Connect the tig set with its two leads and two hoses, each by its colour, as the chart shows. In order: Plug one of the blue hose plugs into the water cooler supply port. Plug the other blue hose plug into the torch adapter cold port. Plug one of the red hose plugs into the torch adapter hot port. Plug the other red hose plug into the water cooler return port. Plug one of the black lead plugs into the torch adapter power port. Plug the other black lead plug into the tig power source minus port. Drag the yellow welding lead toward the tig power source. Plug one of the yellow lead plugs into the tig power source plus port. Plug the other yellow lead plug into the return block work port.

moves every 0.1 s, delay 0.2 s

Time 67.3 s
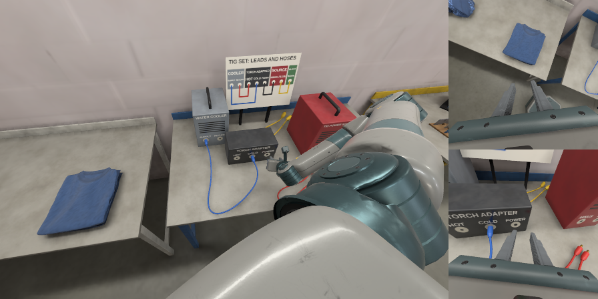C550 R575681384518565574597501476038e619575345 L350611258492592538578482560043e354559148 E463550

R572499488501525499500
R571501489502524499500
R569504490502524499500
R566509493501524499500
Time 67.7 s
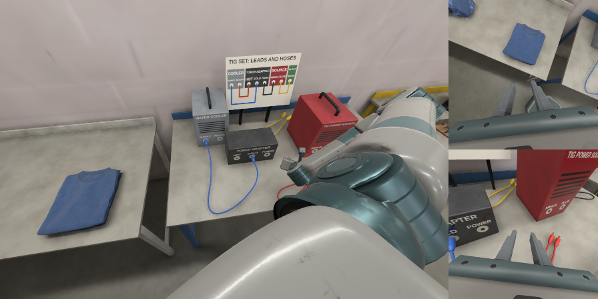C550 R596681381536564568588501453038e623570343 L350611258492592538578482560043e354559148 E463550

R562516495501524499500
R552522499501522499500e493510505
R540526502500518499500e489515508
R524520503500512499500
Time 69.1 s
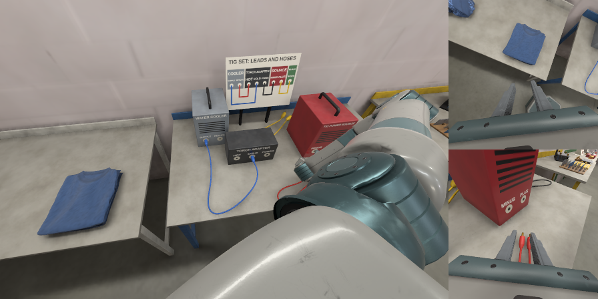C550 R623691380559562551565500424038e621573344 L350611258492592538578482560043e354559148 E463550

R498531510504500496500
R503531510
R505528506
R504524502
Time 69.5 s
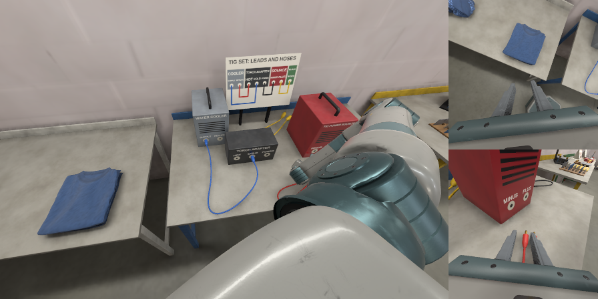C550 R622700383562558553565500424038e615583346 L350611258492592538578482560043e354559148 E463550

R501516499
hold
hold
R500500499500500500463
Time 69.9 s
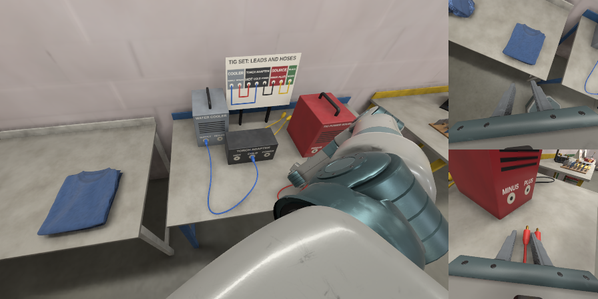C550 R623706384562558553565500424038e613588346 L350611258492592538578482560043e354559148 E463550

hold
hold
hold
hold
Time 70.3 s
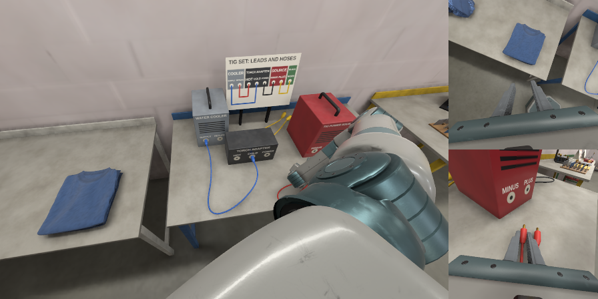C550 R623706384562558553565500424018e613588346 L350611258492592538578482560043e354559148 E463550

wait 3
R497484502500499501500
R491468504499497501500
R476458511499492501500
R460459516498487502500
R447463521498483502500
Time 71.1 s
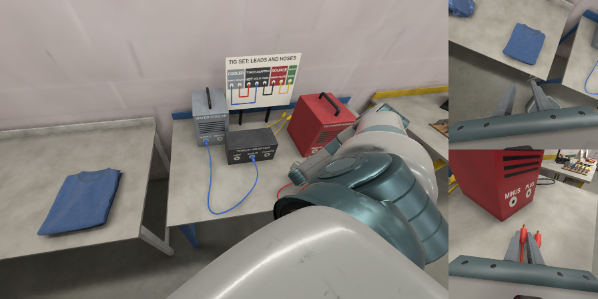C550 R620699385560559554567500426018e616582346 L350611258492592538578482560043e354559148 E463550

R441466522497482503500
R437470518497481503500
R433475512497480503500
R431482503497480502500
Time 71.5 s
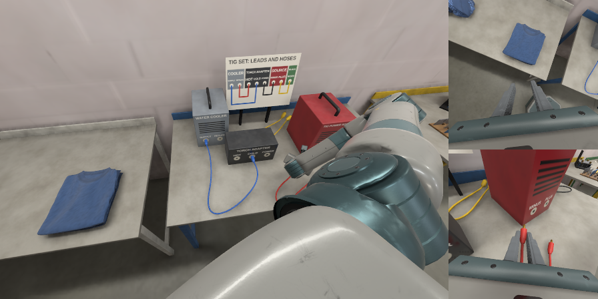C550 R599686393545563564582500443018e618575346 L350611258492592538578482560043e354559148 E463550

R429487495497480502500
R429492489497481502500
R429494486496481502500e484512511
R428495485496481502500
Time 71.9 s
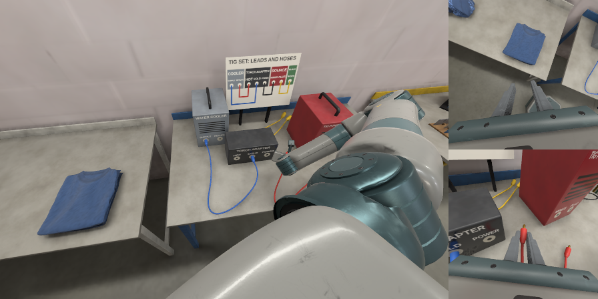C550 R579682392530566569592500460018e616576348 L350611258492592538578482560043e354559148 E463550

R429496484496481501500
R429496483496481501500
R429497482496481501500
R429497482496481501500
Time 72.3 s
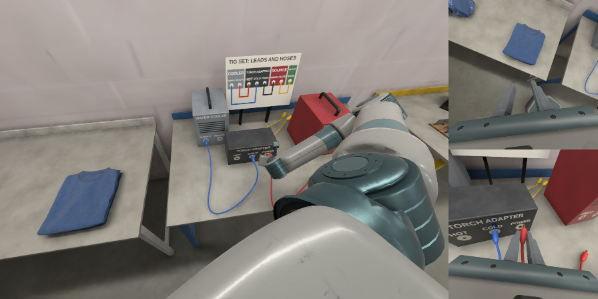C550 R555681388514569571598499481018e610581352 L350611258492592538578482560043e354559148 E463550

R430500482496481501500
R433509485496482501500e467520515
R440520489496484501500
R456531497497488500500
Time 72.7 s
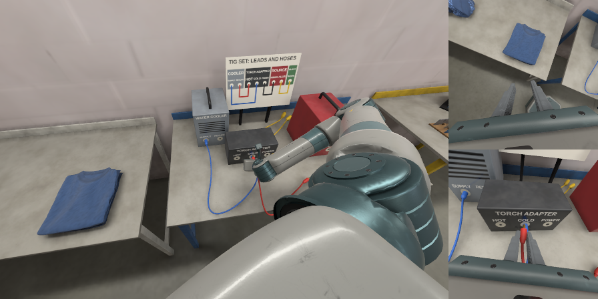C550 R532681382499573569600500502018e602587356 L350611258492592538578482560043e354559148 E463550

R473537502498493500500
R488529504
hold
R500504501
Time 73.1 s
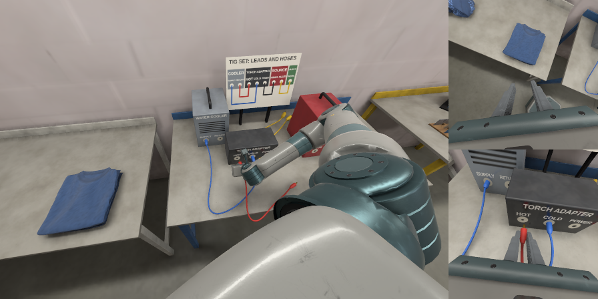C550 R520692382492574566599500512018e593595358 L350611258492592538578482560043e355559148 E463550

hold
hold
hold
R499500508500499500500
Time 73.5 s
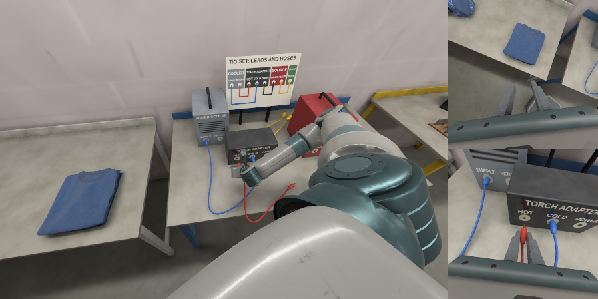C550 R519693383492575566599500513018e592595358 L350611258492592538578482560043e354559148 E463550

R498501516501498500500
R497501521
R497500520
R497499519
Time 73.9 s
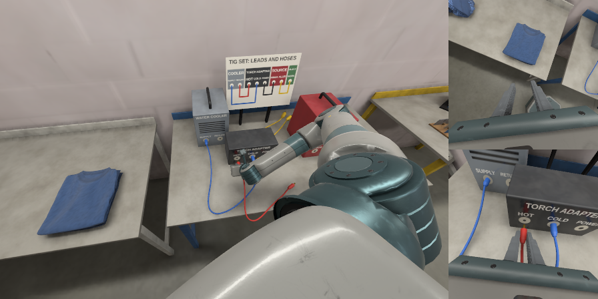C550 R519694387491574567599500514018e592594359 L350611258492592538578482560043e354559148 E463550

R498499519
R498499521
R498499522
R498499520
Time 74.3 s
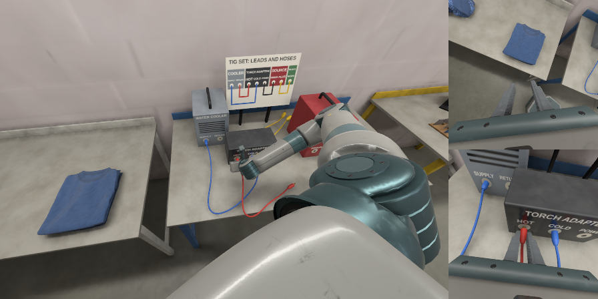C550 R518694392490575566599500515018e591593360 L350611258492592538578482560043e354559148 E463550

R499499515
R500499507
R502499500
R502499497
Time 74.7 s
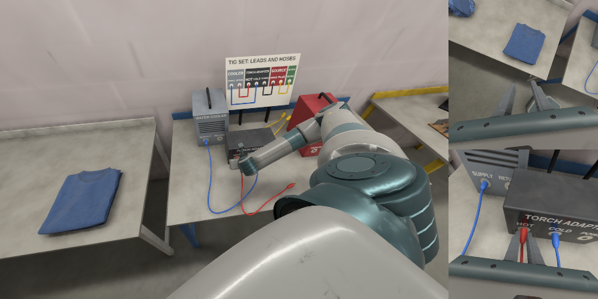C550 R517694394491576565599500514018e591593361 L350611258492592538578482560043e354559149 E463550

hold
hold
hold
hold
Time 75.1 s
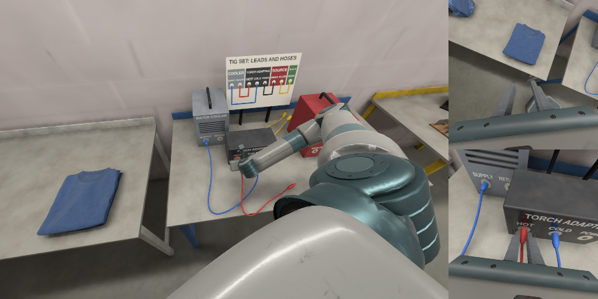C550 R518694392490574566599500514018e592593359 L350611258492592538578482560043e354559147 E463550

hold
hold
R501499497500500500523
hold
hold
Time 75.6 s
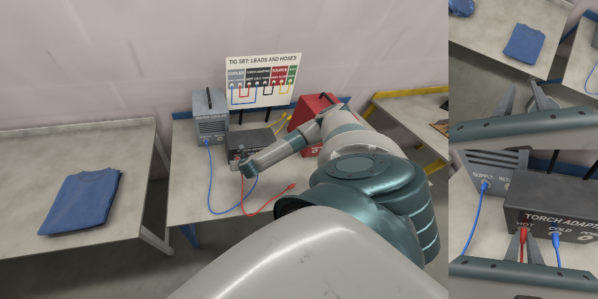C550 R518694392490574566599500515018e592593359 L350611258492592538578482560043e354559147 E463550

R501499499
R501497499
R502485494
R503469489501500500500
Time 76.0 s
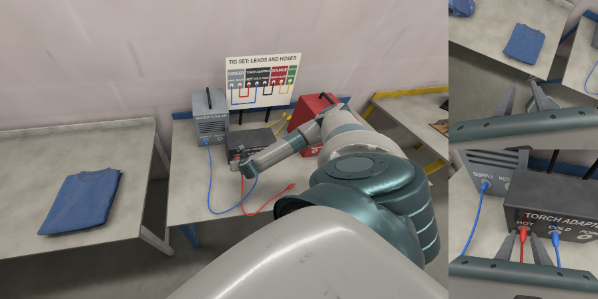C550 R518694392490574566599500515041e592593359 L350611258492592538578482560043e354559148 E463550

R502454492504500501500
R500446501507500501497e512479502
R498442517510501502500e509479503
R496442529513501502500e506480504
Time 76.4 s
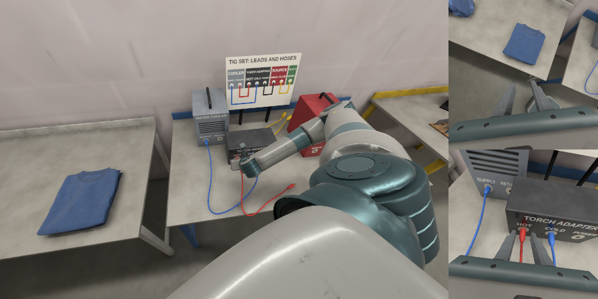C550 R518684389490573568599500515041e596589359 L350611258492592538578482560043e354559147 E463550

R495447534513500502500
R496454532513500502500
R498469521
R500484510
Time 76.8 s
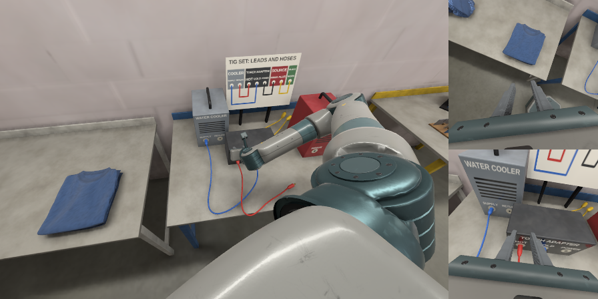C550 R517664399489562578599500514038e598582360 L350611258492592538578482560043e354559148 E463550

hold
hold
R500499500
hold
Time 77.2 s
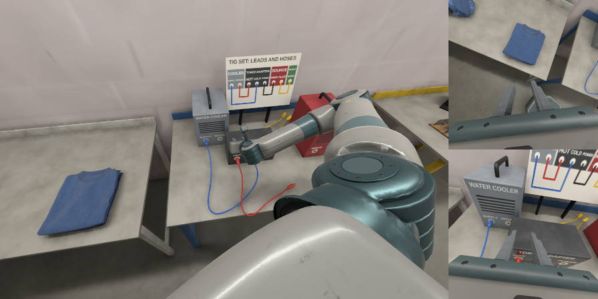C550 R516660402489559580599500514038e599581360 L350611258492592538578482560043e354559148 E463550

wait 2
Re494495505
Re492490508
Re489486511
Re487484512
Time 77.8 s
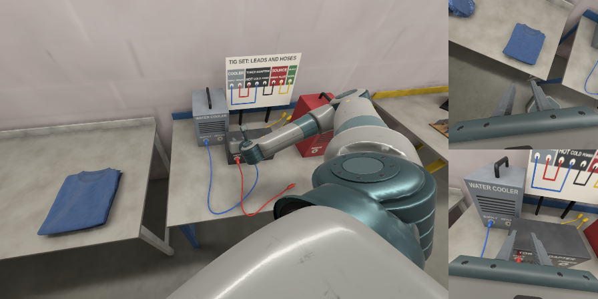C550 R516660402488558580599500514038e598580361 L350611258492592538578482560043e354559148 E463550

Re486484512
Re485483512
Re484483512
Re481482513
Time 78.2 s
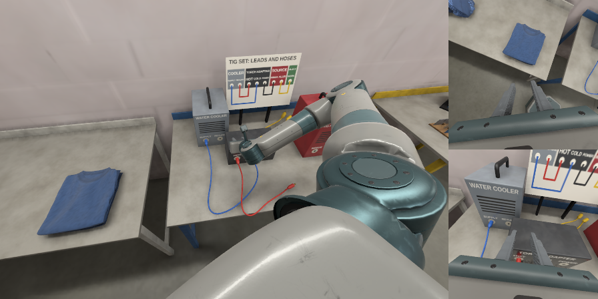C550 R516660402488558580599500514038e594575365 L350611258492592538578482560043e354559148 E463550

Re480482513
Re479481513
Re478480513
Re477479513
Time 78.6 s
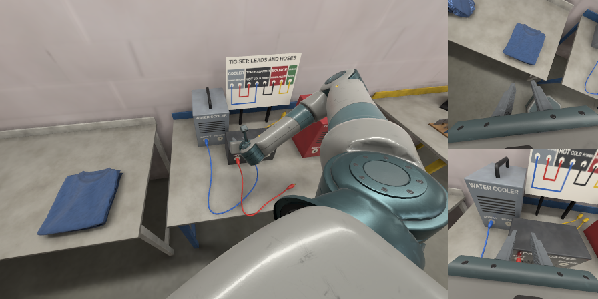C550 R516660402488558580599500514038e588569369 L350611258492592538578482560043e354559148 E463550

Re473479513
hold
Re484489507
hold
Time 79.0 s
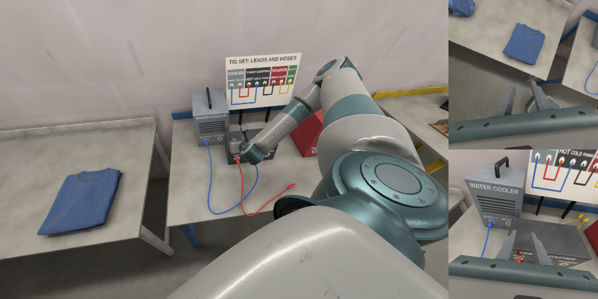C550 R516660402488558580599500515038e581562373 L350611258492592538578482560043e354559148 E463550

hold
hold
hold
R514503490499506500500e509511496
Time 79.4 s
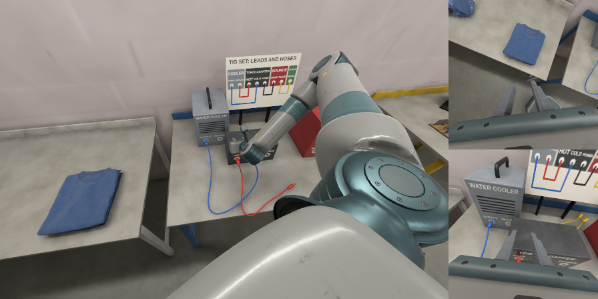C550 R516660402488559580599500514038e579561373 L350611258492592538578482560043e354559147 E463550

R528507481498513500500e516524491
R542512471497520500500e524535486
R549513467496523500500e528538482
R552514464496524500500e524536482
R553514463496525500500e517528486
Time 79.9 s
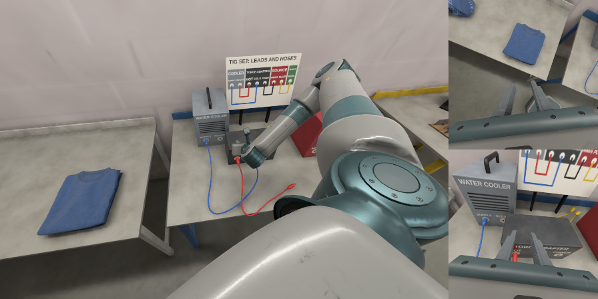C550 R525663396500561580600500499038e586570370 L351611258492592538578482560043e355559147 E463550

R553515462496525501500e510519490
R552515462496525501500
R552515461496525501500
R551515461496525501500
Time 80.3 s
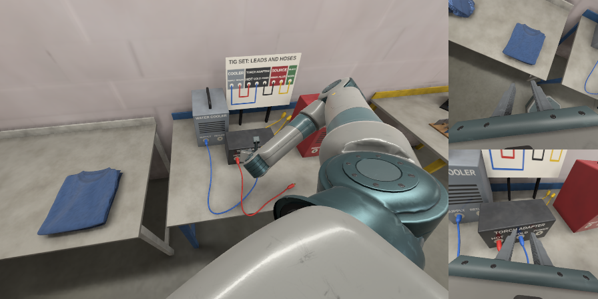C550 R542668384522565573596500471038e591578365 L350611258492592538578482560043e354559148 E463550

R552515461496526502500
R551515462496526502500
R551517463496525503500e515503489
R549520465497525503500
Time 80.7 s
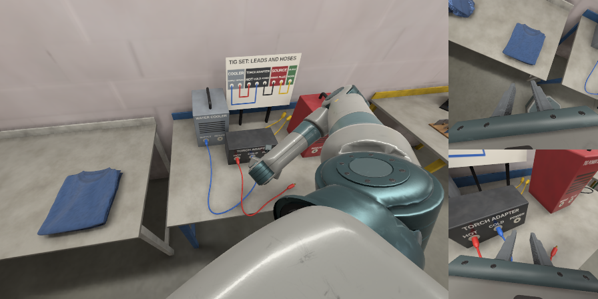C550 R559673371540568561584500445038e596581362 L350611258492592538578482560043e354559148 E463550

R548524468497525503500
R546528473497525503500
R540532482497523503500
R533533491498519503500
